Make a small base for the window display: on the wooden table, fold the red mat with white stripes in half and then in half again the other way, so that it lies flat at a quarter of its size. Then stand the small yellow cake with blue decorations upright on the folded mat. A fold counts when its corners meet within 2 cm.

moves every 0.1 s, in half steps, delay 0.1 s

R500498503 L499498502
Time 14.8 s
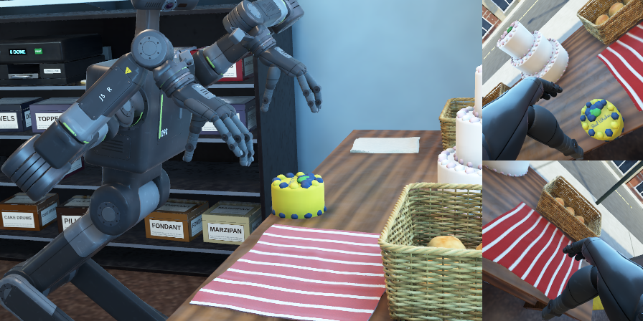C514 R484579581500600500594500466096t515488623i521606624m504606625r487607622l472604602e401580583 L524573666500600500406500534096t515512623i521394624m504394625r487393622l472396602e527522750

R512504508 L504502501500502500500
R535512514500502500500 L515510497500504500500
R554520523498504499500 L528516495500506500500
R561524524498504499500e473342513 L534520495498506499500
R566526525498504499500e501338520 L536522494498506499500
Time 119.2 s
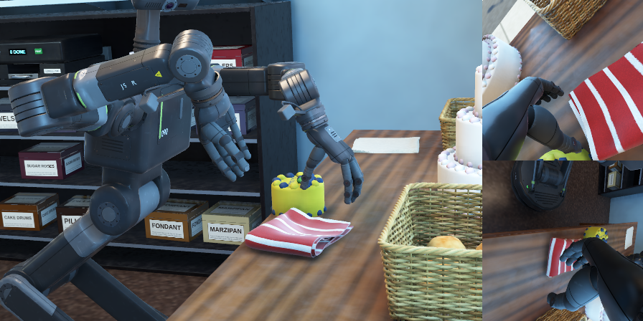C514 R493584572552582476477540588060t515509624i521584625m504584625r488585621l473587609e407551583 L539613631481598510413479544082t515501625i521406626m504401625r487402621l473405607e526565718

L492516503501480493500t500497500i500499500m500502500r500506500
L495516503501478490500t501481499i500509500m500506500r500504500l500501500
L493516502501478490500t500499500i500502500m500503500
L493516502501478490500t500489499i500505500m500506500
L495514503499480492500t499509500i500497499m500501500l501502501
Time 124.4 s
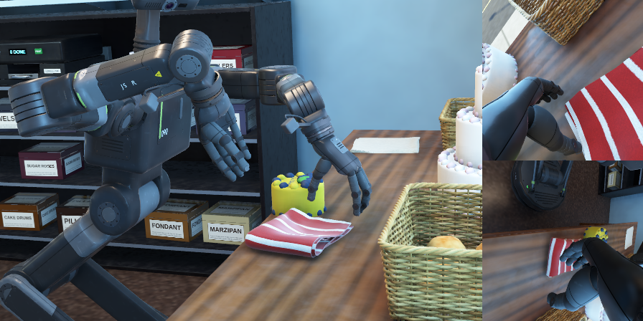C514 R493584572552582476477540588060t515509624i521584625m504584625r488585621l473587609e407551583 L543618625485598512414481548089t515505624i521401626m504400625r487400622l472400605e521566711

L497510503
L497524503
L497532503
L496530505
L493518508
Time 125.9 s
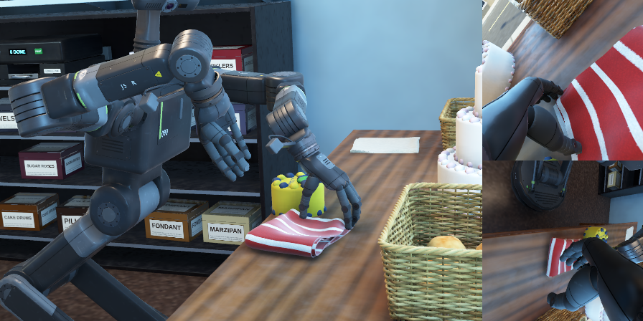C514 R493584572552582476477540588060t515509624i521584625m504584625r488585621l473587609e407552583 L538627627494600507413491549090t515505624i521401625m504400625r487400622l472400605e525571716

hold
L500502503500500500500
Lt500500501
Lt500502500i500498500m500498500r500499500l500499500
L496502505500502500500t500507498i500492498m500492500r500493500l499495498
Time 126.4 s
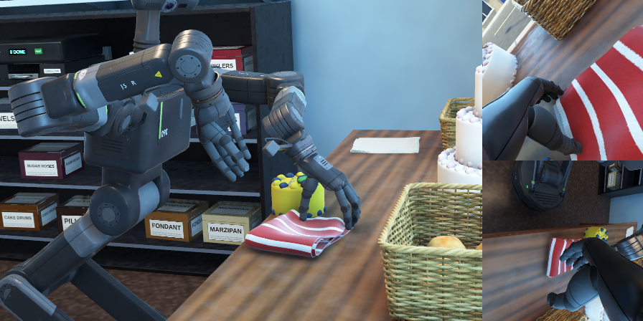C514 R493584572552582476477540588060t515509624i521584625m504584625r488585621l473587609e407552583 L538628627497600506413494549090t515506624i521401626m504401625r487400622l472400605e525571716

L495502506t500508497i500491497m500493500
L495502506498504499500t500508497i500492497m500494500l500497498
L496502507498504499500t500506498
L496502507500504500500t499503499i500501501m500496500
L496502507500504500500t499500500m500496500
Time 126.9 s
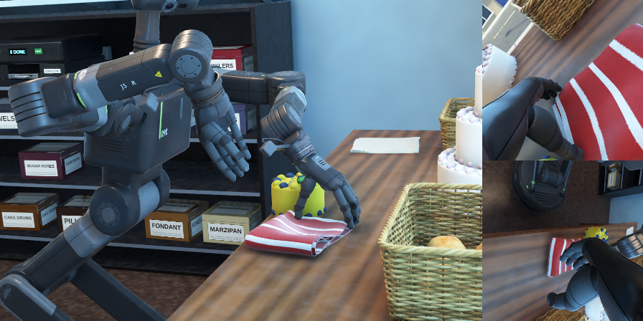C514 R493584572552582476477540588060t515509624i521584625m504584625r488585621l473587609e407552583 L537628628498600505414496551096t516514622i521391623m504394625r487393622l472396602e526571718

Lt500498501i500503502l500501501
L499500504t500496501
Lt500495501l500500501
Lt499495501
Lt499495501m500499499
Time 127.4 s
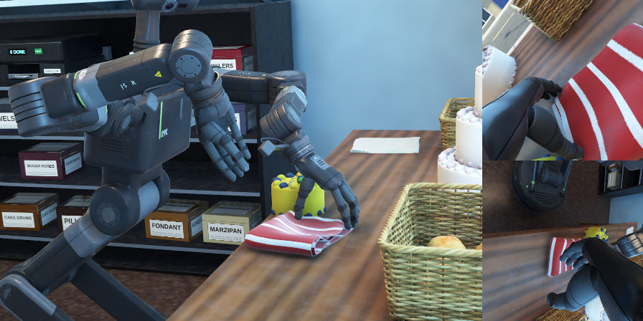C514 R493584572552582476477540588060t515509624i521584625m504584625r488585621l473587609e407552583 L537628628498600505415496552096t516511622i521394624m504392625r487393622l472397603e527571719

hold
Lm500500499
Lt500498500m500501500
hold
hold
Lt500498501m500501501
Lm500502501
hold
hold
Lt500498500
Lm500502500
hold
hold
hold
Lm500501501
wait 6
Lm500501500
hold
hold
Lt501498501m500501500
hold
hold
hold
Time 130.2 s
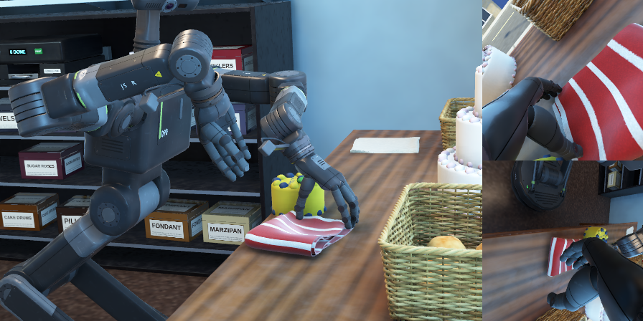C514 R493584572552582476477540588060t515509624i521584625m504584625r488585621l473587609e407552583 L537628628498600505415496552096t516510623i521394624m504394625r487393622l472397603e527571719

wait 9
Lm500500499
Lm500500499
Lm500500501
Lm500500501
Lt500499500
hold
hold
hold
hold
hold
hold
hold
L499488502
L500474503
L502460507
L505452515t500502501
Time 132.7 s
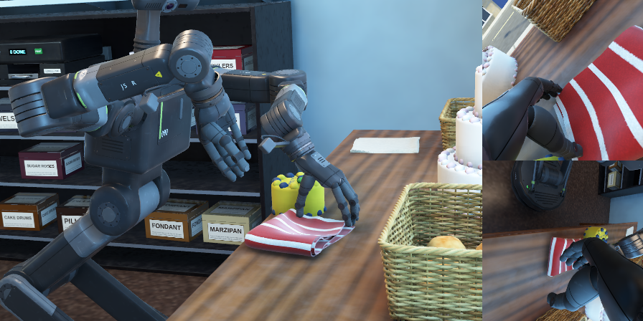C514 R493584572552582476477540588060t515509624i521584625m504584625r488585621l473587609e407552583 L537626628498600505415496552096t516509623i521394624m504394625r487393622l472397603e527570719

L510446522t500503500
L513444525
L512450523
L510460519
L504478511
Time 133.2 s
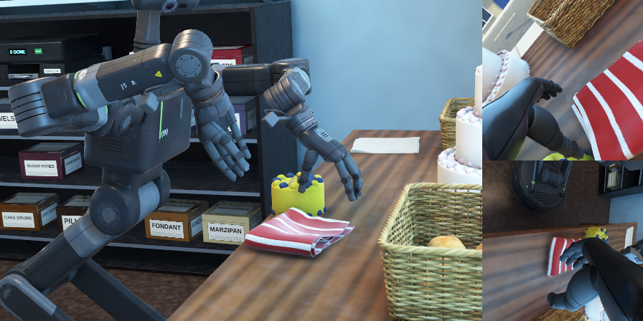C514 R493584572552582476477540588060t515509624i521584625m504584625r488585621l473587609e407552583 L540613633498600505415496552096t516512623i521394624m504394625r487393622l472397603e530563723

L500490506
hold
hold
hold
hold
hold
hold
hold
hold
hold
hold
hold
hold
hold
hold
hold
L500498503
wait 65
Rt500505500i500495500m500495500r500495500l500493500 L501478514
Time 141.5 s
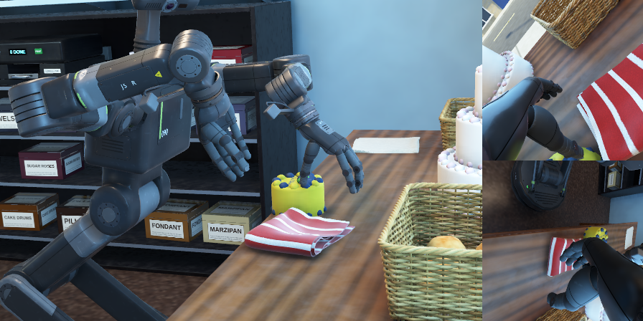C514 R493584572552582476477540588060t515509624i521584625m504584625r488585621l473587609e407552583 L541610634498600505415496552096t516512623i521394624m504394625r487393622l472397603e531561725

L504458532500502500500
Rt500505500i500495500m500495500r500495500l500495500 L505442552498508499500
R499498507t500499500i501500500m500499500r500497500 L505440568497514500500
R505502525494494500500t500508499i500495500m500498500 L500454571497524500500
R510510546489488501500t500501500i500499500 L495476567497532500500
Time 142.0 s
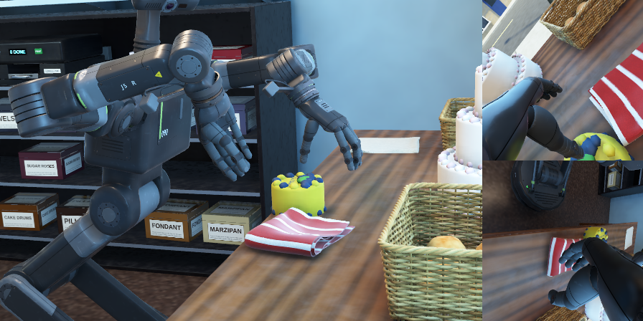C514 R493584573552582476476541588051t515513625i521579625m504579625r488579621l473580609e407552583 L542599645499600504419497558096t516512623i521394624m504394625r487393622l472397603e535556735

R516520570482480503500t500506500i500496500m500497500 L492488564497536500500
R521524586479474503500t500499500i500501500m500499500 L490492563497534500500e520520575
R521526595476472503500e523482501 L490494560497534500500e514520573
R523528596477472502500m500501500 L491496556497532500500
R523528596477472502500 L493496544497526500500
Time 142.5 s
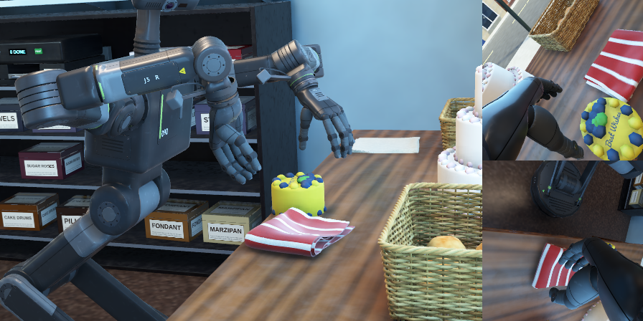C514 R499590593556578473459555573045t515517624i521577625m504577625r488578621l473580609e410548583 L540596661500600501441500581096t516512623i521394624m504394625r487393622l472397603e541558756

R521528595477472502500 L495498530499518502500
R522530593477472502500 L497498516
R524534592479472503500 L498498506
R523540583482476503500 L499498502500500500500
R522546572483478501500
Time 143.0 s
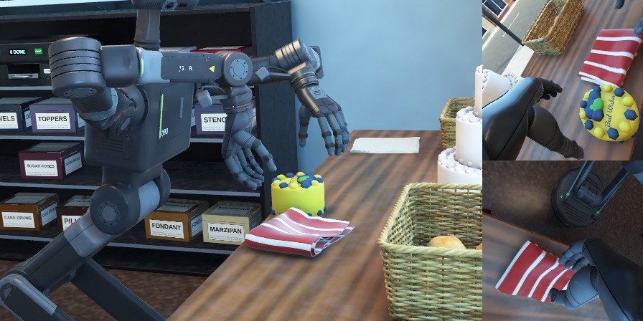C514 R505599617561574471442566548046t515516624i521577625m504577625r488578621l473580609e424536586 L539596666500600500450500587096t516512623i521394624m504394625r487393622l472397603e542560765

R520552560483482501500
R518554550486486501500e578490523
R517546538492490501500e564500518
R512536529494492500500
R505518515
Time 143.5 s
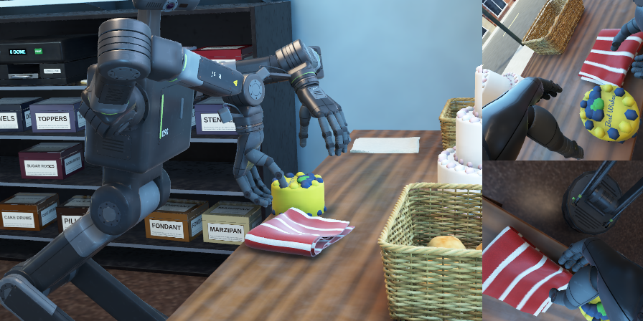C514 R511612630564571470436570531046t515516624i521577625m504577625r488578621l473580609e445530593 L539597666500600500450500587096t516512623i521394624m504394625r487393622l472397603e542560765

R500504506498498499500
R499498502
hold
L500498503
hold
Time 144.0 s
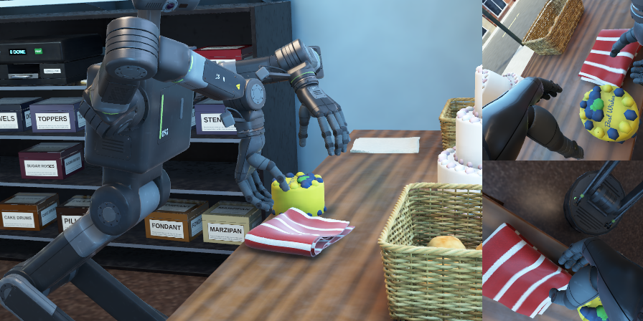C514 R512614631564571471436571529046t515516624i521577625m504577625r488578621l473580609e448530594 L539596666500600500450500587096t516512623i521394624m504394625r487393622l472397603e542560765

L500498503
L500498503
hold
L500498503
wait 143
R502516501
R506532500
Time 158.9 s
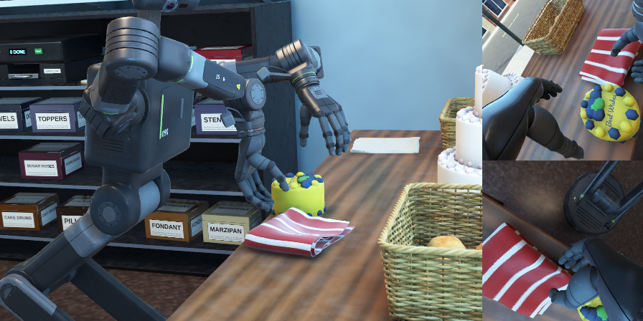C514 R512614631565571471436571529046t515516624i521577625m504577625r488578621l473580609e448530594 L540596666500600500450500587096t516512623i521394624m504394625r487393622l472397603e542560765

R513536498
R517528496
R517516496
R515504495
R515498495
